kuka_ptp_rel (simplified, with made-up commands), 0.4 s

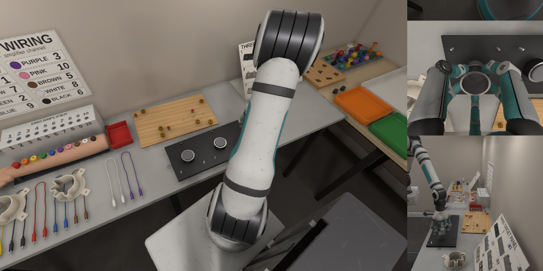R joints 55 31 112 1 38 -80, 344 -403 82, 1 0 -100, 91 41 1, 52, tips 0 -34 147, 32 -10 146, 21 28 146, -20 28 146, -32 -10 146. Torso joints 679. Base. Head -37 54. Camera 0 140 816, 47 -36 -81, -60 -80 0

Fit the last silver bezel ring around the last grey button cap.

PTP_REL {A1 0.06, A2 0.79, A3 -0.07, A4 0.01, A5 -0.72, A6 -0.07}
GRIP(37.4)
